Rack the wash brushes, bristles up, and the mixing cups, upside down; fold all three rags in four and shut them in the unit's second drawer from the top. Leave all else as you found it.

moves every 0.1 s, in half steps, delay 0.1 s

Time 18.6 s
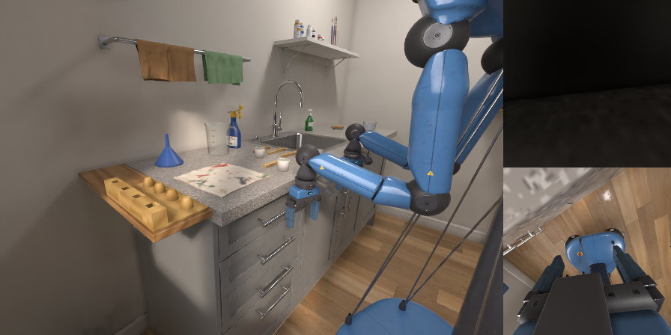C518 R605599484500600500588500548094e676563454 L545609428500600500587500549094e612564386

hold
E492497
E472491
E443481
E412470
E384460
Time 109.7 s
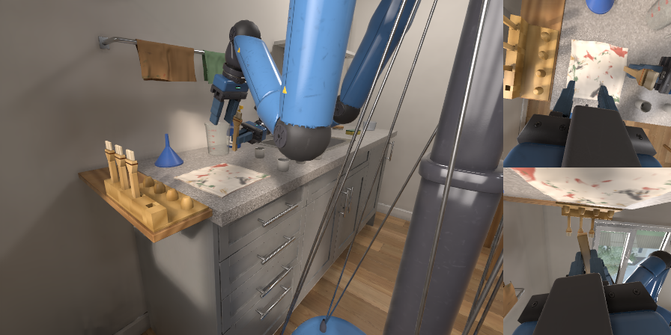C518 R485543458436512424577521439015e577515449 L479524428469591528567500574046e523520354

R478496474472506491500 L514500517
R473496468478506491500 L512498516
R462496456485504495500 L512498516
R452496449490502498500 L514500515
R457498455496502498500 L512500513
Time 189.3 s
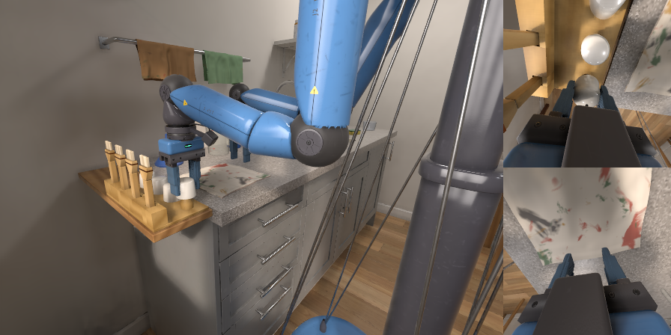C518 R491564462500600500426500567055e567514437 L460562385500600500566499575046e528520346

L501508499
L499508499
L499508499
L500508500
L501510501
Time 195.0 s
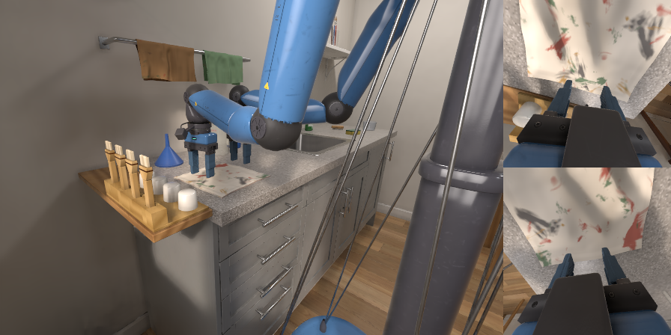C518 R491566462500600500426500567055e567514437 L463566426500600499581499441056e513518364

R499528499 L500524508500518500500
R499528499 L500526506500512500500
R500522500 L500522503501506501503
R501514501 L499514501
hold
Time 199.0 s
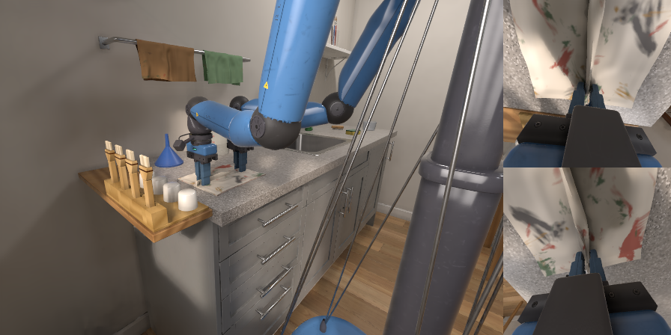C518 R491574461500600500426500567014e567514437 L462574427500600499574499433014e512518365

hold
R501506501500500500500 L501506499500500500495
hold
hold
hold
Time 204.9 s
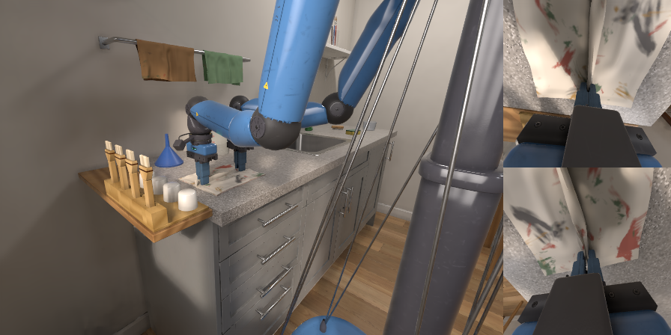C518 R491573462500600500426500567008e567514437 L462573427500600500574500433005e513518365

R500464500504500504500 L500464503503500503500
R501464501505500506500 L499462501505500506500
R497464503507500507500 L497462503507500507500
R496464504508500509500 L496464504508500509500
R496466504510500510500 L494466505511500512500
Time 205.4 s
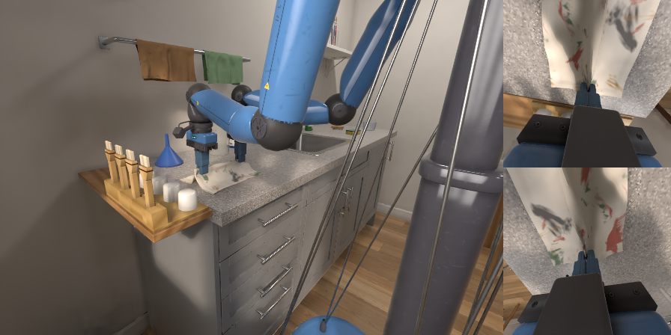C518 R490563462495600504426493567006e570515436 L462563428495600504574506433005e514518363

R496466504511500512500 L493466504510500513500
R496464504512500513500 L493464504510500513500
R496466504512500513500 L496464504512500513500
R494466505512500513500 L496464504512500513500
R493466504511500512500 L494464505511500512500
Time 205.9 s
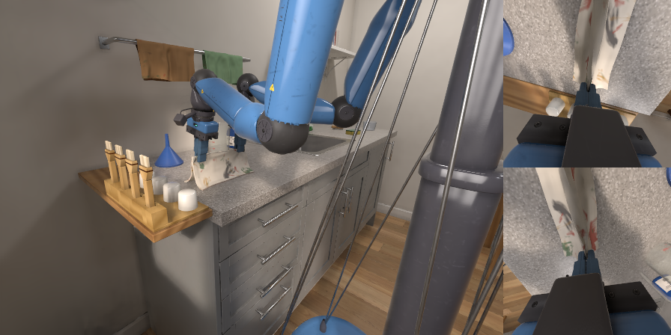C518 R489553463484598515428478566006e574516434 L460553429484598514573522435005e517519360

R494472503510500507500 L496474504508500509500
R497482503507500507500 L497484503507500507500
R499492501 L499492501
R500498500503500503500 L500496500
hold
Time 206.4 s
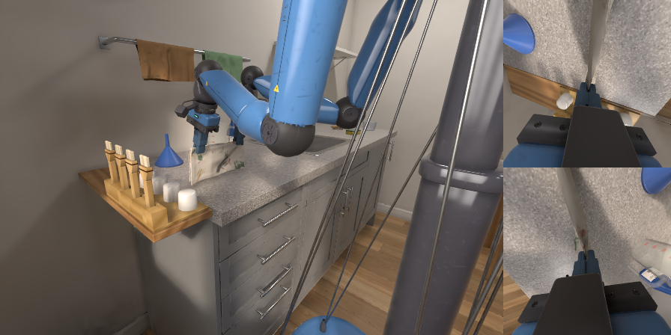C518 R488548464478595520429470564006e575517433 L459548430478595520571530436005e518519358

hold
hold
hold
hold
hold
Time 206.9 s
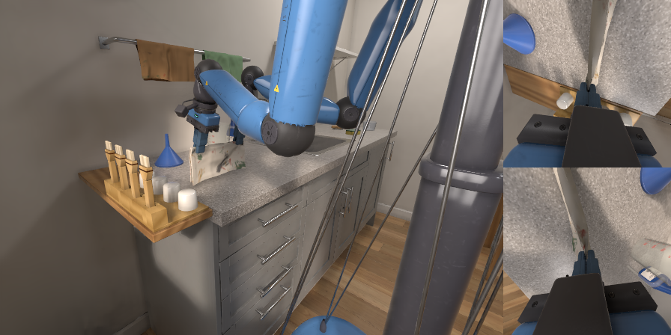C518 R488548464478595520429470564006e575517433 L459548430478596520571530436005e518519358

hold
hold
hold
hold
hold
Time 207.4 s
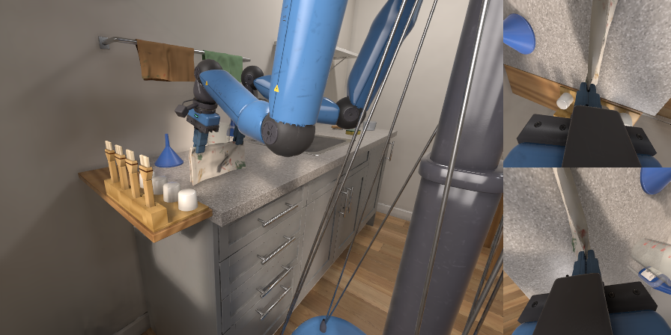C518 R488548464478595520429470564006e575517433 L459548430478596520571530436005e518519358

hold
R503504497503500503500 L501506499503500503500
R507510496504500504500 L504512496504500504500
R513518490505500506500 L512520492505500506500
R516524485507500507500 L516526488507500507500
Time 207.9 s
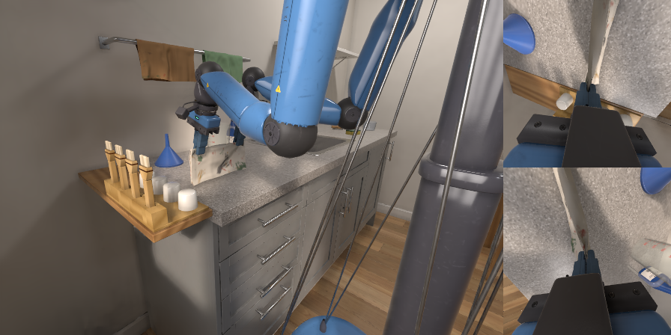C518 R489549463476595522430468564006e577517432 L460549430477595521571531436005e519520357

R517526484508500509500 L517526484508498509500
R519526482508498509500 L516524482508498509500
R520526481507498507500 L518524481508500509500
R522524482507500507500 L519522482507500507500
R520522481507500507500 L520522484507500507500
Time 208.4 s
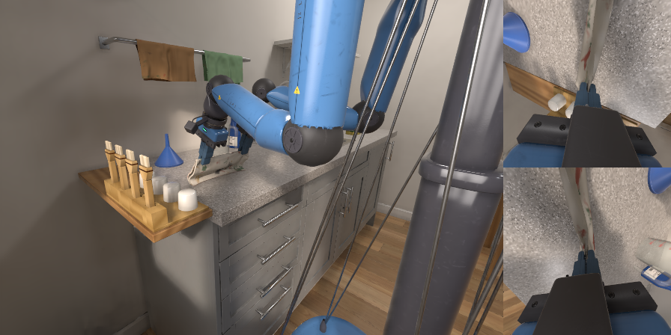C518 R494556459470591527432460561006e588520429 L464556426470592527568540439005e527520346

R522522479507500507500 L522522482507500507500
R522522479505500509500 L520522481507500507500
R522520482505500509500 L519522479507500507500
R522520479507500507500 L522520479507500507500
R522520477507500507500 L522520479507500507500
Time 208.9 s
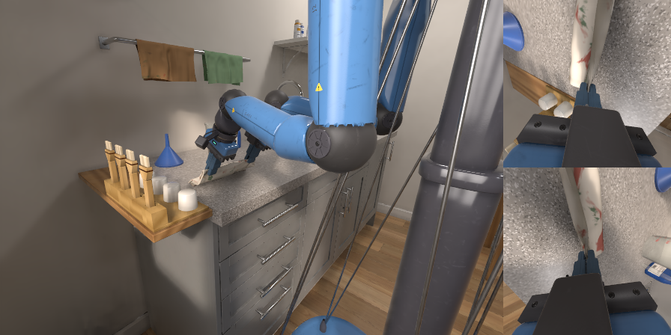C518 R500562453464588532435452559006e600520427 L470563421464588532566548442005e535519335

R523518478505500506500 L522518479505500506500
R525516479505500506500 L525516477505500506500
R526514478505500506500 L525514477505500506500
R528514477505500506500 L525514477504500504500
R526512478504500504500 L526512475504500504500
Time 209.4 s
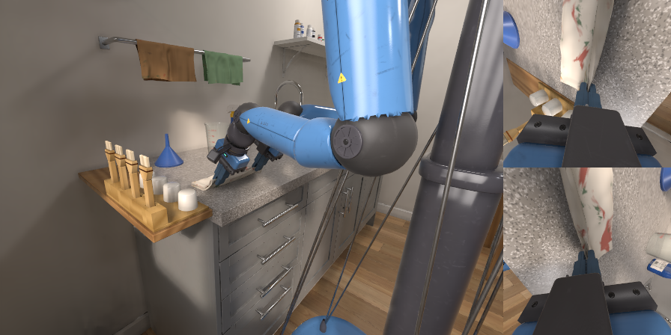C518 R507568447459583537438445556006e612519428 L477568414459584536563555445005e541515321

R523512478504500504500 L525510477504500504500
R519510482 L519508482504502504500
R513506490503500503500 L513506488
R506504497 L506502495501500501500
L501500499
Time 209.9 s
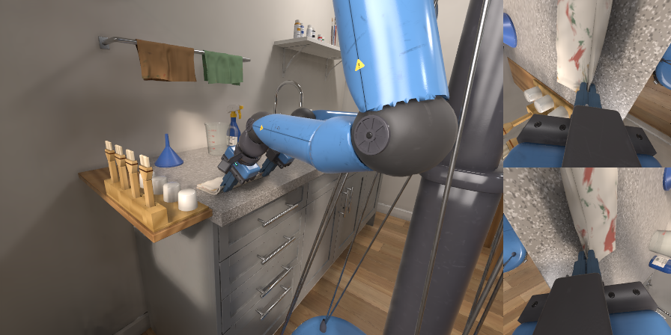C518 R512570442457581539440442554006e617518429 L483570409457581539561558446005e542512314

R500500500
hold
hold
hold
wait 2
R499498501501500501519 L499500501500500500520
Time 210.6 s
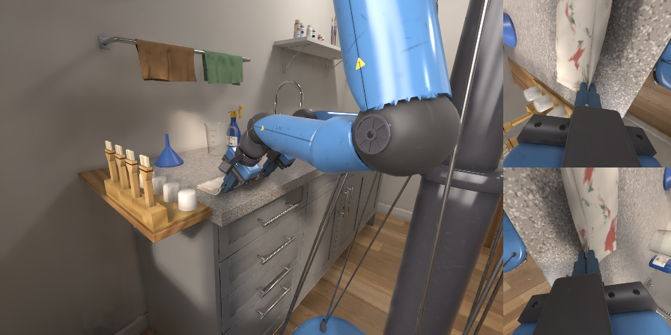C518 R512570442457581539440442554006e617519429 L483570409457581539561558446005e542512314

R499498501500500500500
R500500500
hold
hold
hold
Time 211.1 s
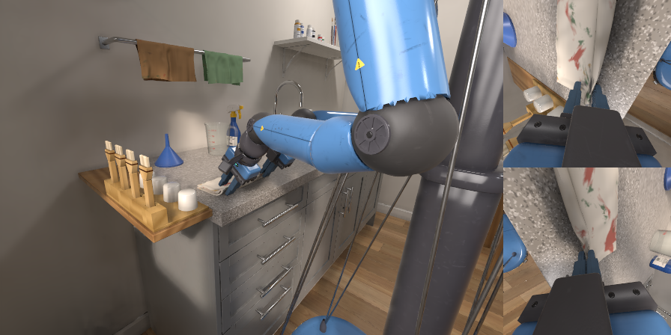C518 R512570442457581539440442555017e617519429 L483570409457581539561558446025e542513314

hold
hold
hold
R501496499 L503494497
R506488495 L506488495
R510478490 L509478492
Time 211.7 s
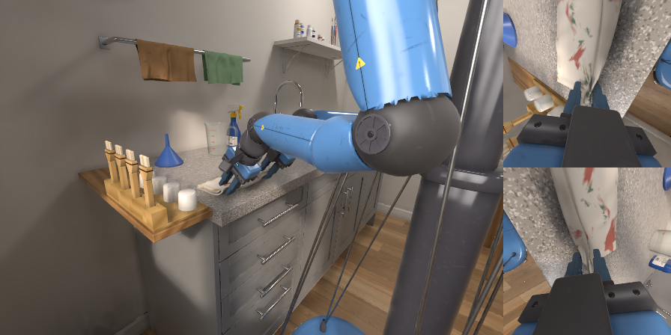C518 R513570442457581539440442554025e617518429 L483569409457581539561558446025e542512314

R512468489 L510468490
R509458495 L506458495
R501450501 L500450503
R490444512 L490444512
R475440523 L478438521499500501504
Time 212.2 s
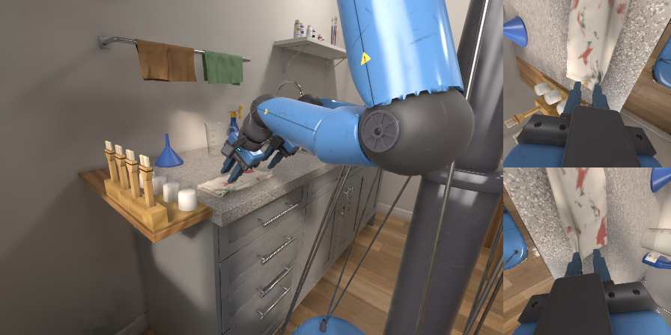C518 R514557441457581539440442554025e618518430 L484557408457581539561558446025e542512312

R467438532 L468436530
R461434537500500500503 L461436537
R458434540501500501500 L455436543
R455436543501500501506 L451434547501498501506
R453442547 L448438547
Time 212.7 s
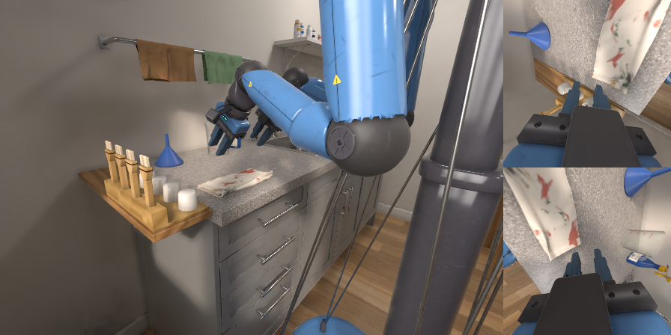C518 R503539451456581539440441554031e603520427 L472539419456581539560559446031e536518330

R452444548501500501503 L448444547500500500503
R451444547 L448446547
R453444547 L452444548501500501500
R452444545 L455442548
R449442545501502501505 L453442547501500501505
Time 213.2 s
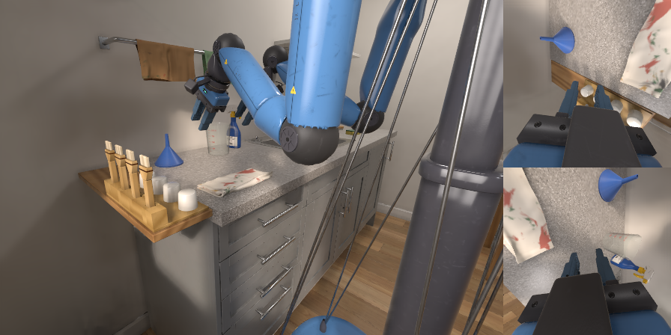C518 R491525463456581539440441554034e587519429 L460525430455581539560559446034e525520349

R449440545 L453442547
R452440545 L453444547500500500503
R452442548 L453444550
R450444550501500501505 L453444550
R451442547 L453444547501500501500
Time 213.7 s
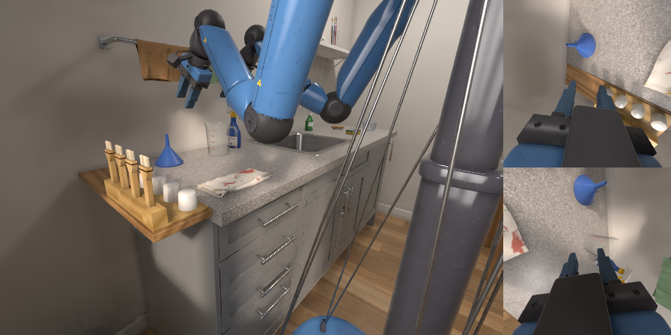C518 R476509476456580540441440554044e565513436 L446509444455580539560560446042e510516370

R451442547501500501503 L453444547501500501505
R452442545 L455442548501500501500
R452442545 L452440548501500501503
R452442545 L452440548
R452442545500500500504 L452442548
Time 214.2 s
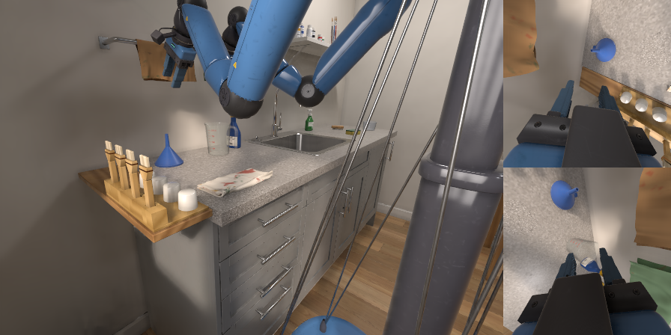C518 R461492490455580540441440554047e544499447 L431492458455580540559560447050e493502390

R452440542 L453442544499500499500
R454438541499500499500 L455440540497500497500
R458436540496500496500 L456438538497500497500
R459434538495500494500 L459436538496500496500
R461434537495500494500 L462434539493500493500
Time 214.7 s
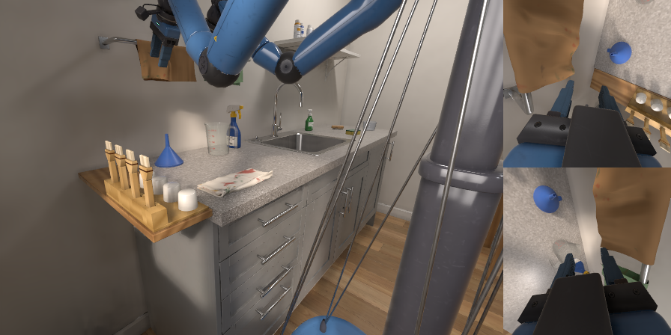C518 R448475502458583538439444555051e529479456 L419475470457582537561557445050e480484404

R458432537493500493500 L462430539493500493500
R458430537493500493500 L462430536493500493500
R459428538493500493500 L462430533493500493500
R467440532495500494500 L470440526495500494500
R480456519496500496500 L477456519496500496500
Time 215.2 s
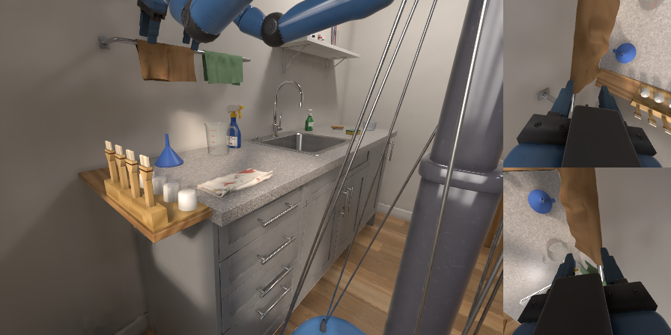C518 R438458511464587533435451559051e520455463 L409458479464588532565548441050e471461413

R491476508 L486474511
R497490503
R500498500
hold
hold
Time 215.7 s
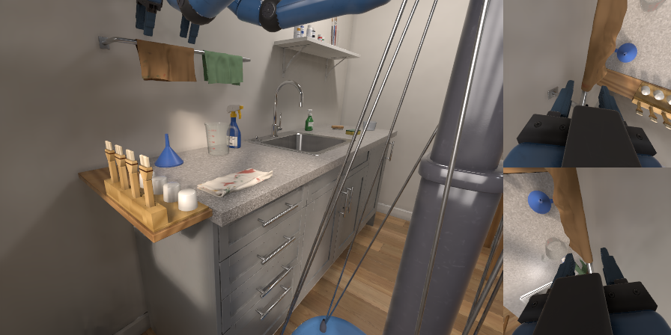C518 R436454513465588532434453559051e518444465 L406454481465589530566547441050e469451415

R499504501499500499500 L500502503
R498508504 L498508504500500497500
R498514507499500499500 L497516506
R497524508497500497497 L494522508497500497503
R494526508 L493528510
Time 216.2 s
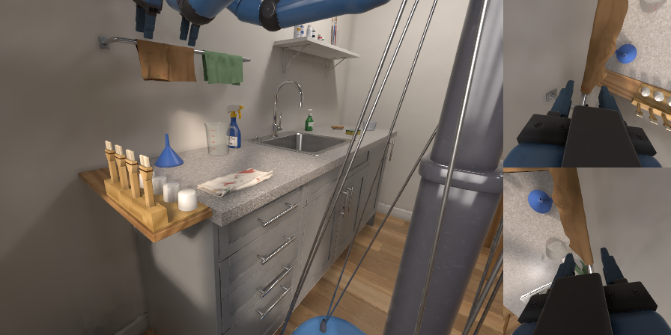C518 R435457515467589530434455560051e518442466 L405458482467590530567545440050e468451415

R493528510499500499500 L491528508499500499497
R493530510 L493528507499500499497
R491528508500500500497 L493526510
R493524507 L494522508
R496516504499500501497 L496516504500500500497
